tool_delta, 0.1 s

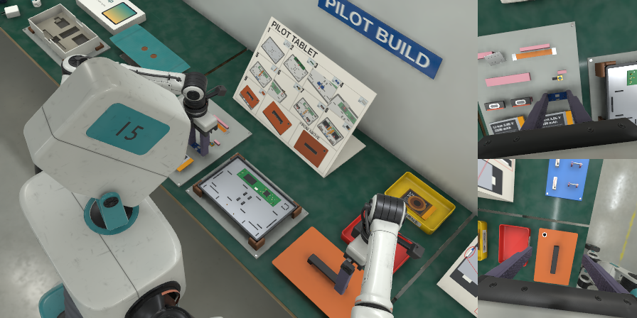R 311 1147 540, 0 100 0, -73 0 -69, 128. L -88 1293 1009, 0 100 0, 69 0 -72, 47. Base. Camera 1313, 2 80 60, 100 -3 0

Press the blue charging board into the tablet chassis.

R500500500500500500500 L500500498500500500490 B500500500
